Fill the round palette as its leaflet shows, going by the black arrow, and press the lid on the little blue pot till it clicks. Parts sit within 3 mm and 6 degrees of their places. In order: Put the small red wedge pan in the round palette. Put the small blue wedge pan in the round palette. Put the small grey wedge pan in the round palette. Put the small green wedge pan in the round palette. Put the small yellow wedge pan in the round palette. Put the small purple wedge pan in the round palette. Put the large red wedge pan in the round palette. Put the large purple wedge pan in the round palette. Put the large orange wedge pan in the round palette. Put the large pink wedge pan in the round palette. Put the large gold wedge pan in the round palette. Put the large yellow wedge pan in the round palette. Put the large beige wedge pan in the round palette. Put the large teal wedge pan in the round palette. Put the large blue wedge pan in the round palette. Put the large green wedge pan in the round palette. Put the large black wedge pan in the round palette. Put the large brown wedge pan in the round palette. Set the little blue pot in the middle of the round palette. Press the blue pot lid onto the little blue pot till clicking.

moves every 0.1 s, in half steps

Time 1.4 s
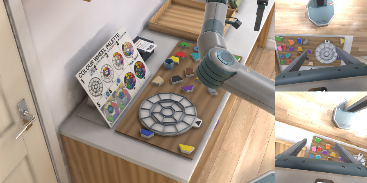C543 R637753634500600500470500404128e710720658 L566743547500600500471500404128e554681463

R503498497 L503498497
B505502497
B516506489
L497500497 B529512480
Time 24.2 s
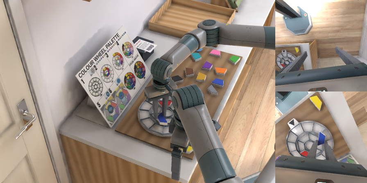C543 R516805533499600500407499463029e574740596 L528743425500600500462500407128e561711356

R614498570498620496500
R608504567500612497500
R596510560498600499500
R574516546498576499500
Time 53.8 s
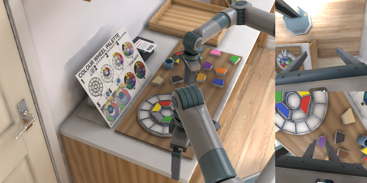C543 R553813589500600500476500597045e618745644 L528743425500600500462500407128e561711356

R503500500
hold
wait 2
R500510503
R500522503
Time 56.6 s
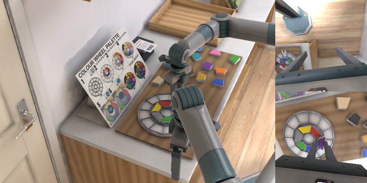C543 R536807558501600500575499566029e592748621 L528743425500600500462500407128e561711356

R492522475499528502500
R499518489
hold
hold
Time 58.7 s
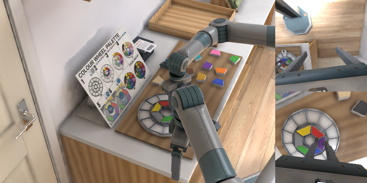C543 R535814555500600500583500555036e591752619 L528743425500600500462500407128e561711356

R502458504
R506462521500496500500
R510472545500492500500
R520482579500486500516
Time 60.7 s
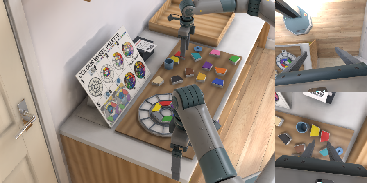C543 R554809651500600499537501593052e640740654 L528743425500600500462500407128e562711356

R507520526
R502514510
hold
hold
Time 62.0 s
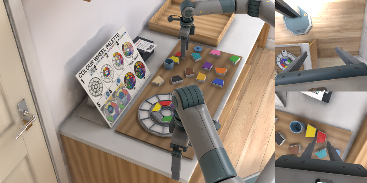C543 R555813656500600500534500594052e640741654 L528743425500600500462500407128e562711356

R501526496
R501524498
R501518498
R501510498499502502480
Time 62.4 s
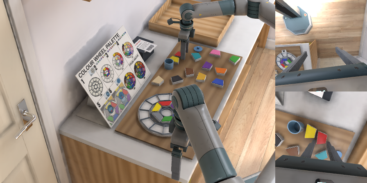C543 R554817655500600500534500594052e639743653 L528743425500600500462500407128e562711356

hold
hold
R501500498500500500500
R501498498
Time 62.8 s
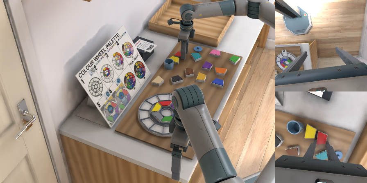C543 R554818655500600500535500594041e640743653 L528743425500600500462500407128e562711356

R501486498
R501470498
R503450500
R504438498500496500500
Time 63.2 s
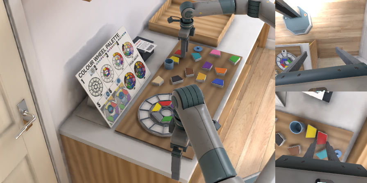C543 R554813655500600500535500594041e640742654 L528743426500600500462500407128e562711356

R502438488500486500500
R496444473500472500500
R488460448500446500500
R479474425500422500500
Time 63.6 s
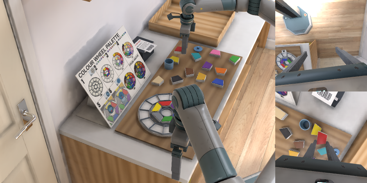C543 R553805651500600500517500598041e639738654 L528743425500600500462500407128e562711356

R473484407500402500500
R471492397500388500500
R471496392500382500500e447494482
R469496391498378499500e443496478
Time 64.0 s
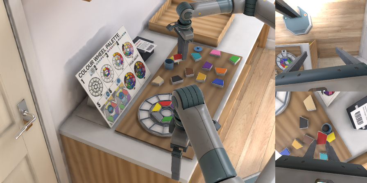C543 R548804635500600500459499591041e633738652 L528743425500600500462500407128e561711356

R470496389498378499500
R470498386498378499500
R471500382500378500500
R471500382500378500500
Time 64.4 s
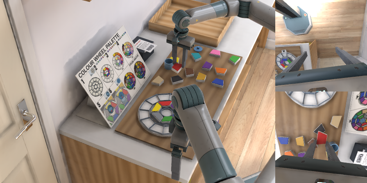C543 R543804617500600500412500547041e624738648 L528743425500600500462500407128e561711356

R471498382499378502500
R471498385497378500500
R470498383497378500500
R469498385500378500500
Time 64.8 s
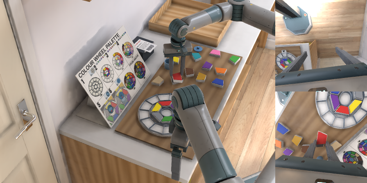C543 R539804601500600500400500491041e614738642 L528743425500600500462500407128e562711356

R469498385500378500500
R467500386500380500500
R471508395499388502500
R476518407499402502500
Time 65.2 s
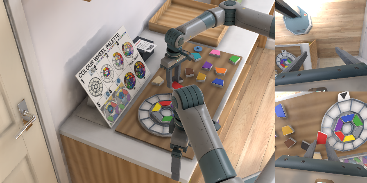C543 R533805581500600500431500427041e602738634 L528743425500600500462500407128e562711356

R483526431499426502500
R490530453499448502500
R496526473
R500520487
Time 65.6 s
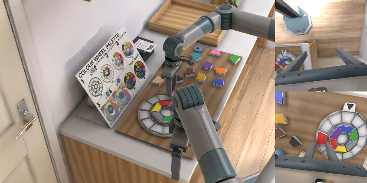C543 R531810574500600500454500411041e597741629 L528743425500600500462500407128e561711356

hold
R503504500500498500500
hold
hold
hold
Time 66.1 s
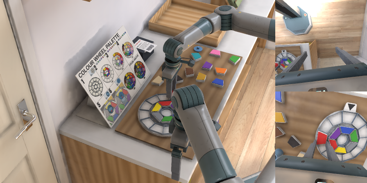C543 R531811573500600500456500410041e597742628 L528743425500600500462500407128e562711356

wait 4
R502504501
R503512500500498500500
R503522500
R504524498
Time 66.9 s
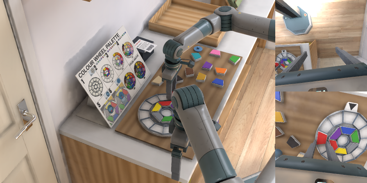C543 R531812573500600500456500410041e597742628 L528743425500600500462500407128e562711356

R504520501
hold
hold
hold
hold
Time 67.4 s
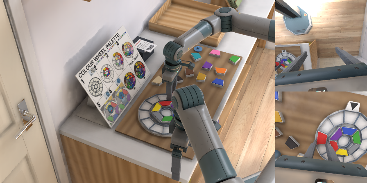C543 R531815573500600500456500410041e597744628 L528743425500600500462500407128e562711356

R502498501
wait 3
R502498501500500500515
R503500503500500500505
R503502503
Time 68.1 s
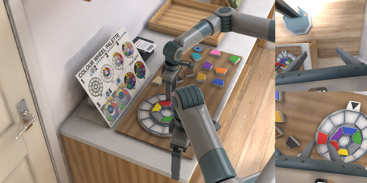C543 R531815574500600500456500410055e597744628 L528743425500600500462500407128e561711356

hold
hold
R502488501
R504474501
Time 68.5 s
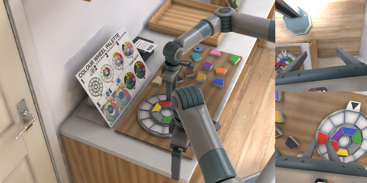C543 R531815574500600500456500410046e597744628 L528743425500600500462500407128e562711356

R509460508500506500500
R518456515500514500500
R539464541500536500500
R563474568500558500511
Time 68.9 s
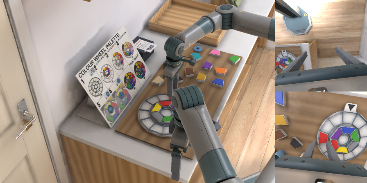C543 R533809576500600500450500413046e599741631 L528743425500600500462500407128e562711356

R590486599500584500500
R613494621500602500500
R625500634500614500500
R630500638500620500500
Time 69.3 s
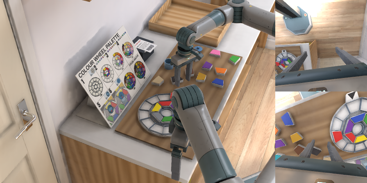C543 R548808592499600500415499448057e617741644 L528743425500600500462500407128e561711356

R631500639498624499500
R631500639498624499500
R624504633498618499500
R614506619501606498500
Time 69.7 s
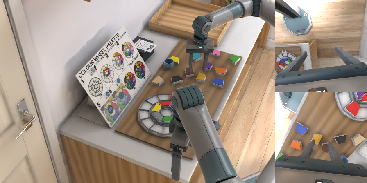C543 R568808614499600500401499511057e644740655 L528743425500600500462500407128e562711356

R589514593501584498500
R563522568501560498500e573492512
R536524541501536498500
R517520520500518500500
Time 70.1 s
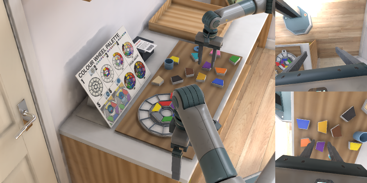C543 R580811627500600500412500548057e659739658 L528743425500600500462500407128e561711356

R508512506
hold
R502502501
hold
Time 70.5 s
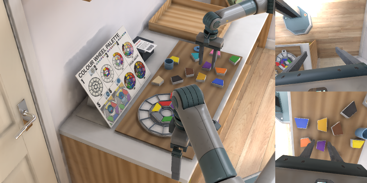C543 R581813628500600500414500551057e660739658 L528743425500600500462500407128e561711356

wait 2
R501498498
hold
R500498497
R500498497
hold
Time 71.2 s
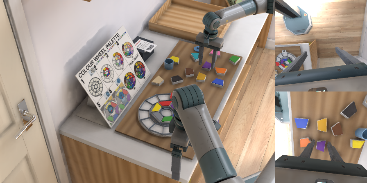C543 R580813627500600500414500551057e660739658 L528743425500600500462500407128e561711356

hold
R500510500
R500522500
R500530500
R500528500
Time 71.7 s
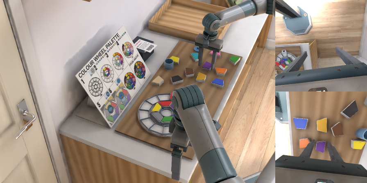C543 R580815627500600500414500551057e659740658 L528743425500600500462500407128e561711356

R500518500
R500510500500500500475
hold
hold
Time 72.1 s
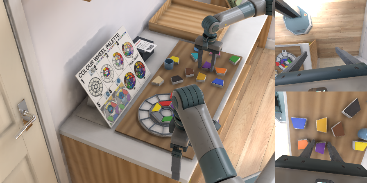C543 R580818627500600500414500551057e659741658 L528743425500600500462500407128e561711356

hold
hold
hold
hold
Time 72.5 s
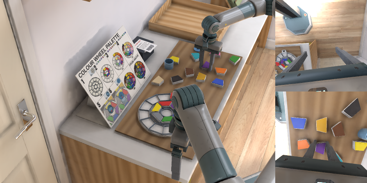C543 R580818627500600500414500551041e659741658 L528743425500600500462500407128e561711356

hold
R503496500
R503484500
R501468498
R500452497500502500500
R495442491500508500500
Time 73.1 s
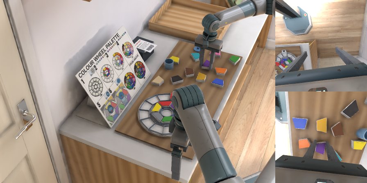C543 R580816627500600500414500551041e659740658 L528743426500600500462500407128e561711356

R489444475500526500500
R482454453500546500500
R471470426500574500500
R460482404500596500500e413510482
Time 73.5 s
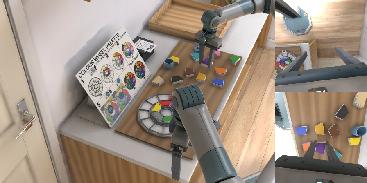C543 R577807622500600500426500568041e654739657 L528743425500600500462500407128e561711356

R456492390500610500500e400514476
R457498383500616500500
R457498380500618500500
R454498378499620502500
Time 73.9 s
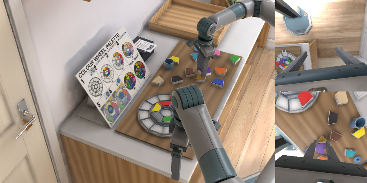C543 R570807604500600500478500597041e639742653 L528743425500600500462500407128e561711356

R452496376499622502500
R451498375499624502500
R452496376500626500500
R454496378500626500500
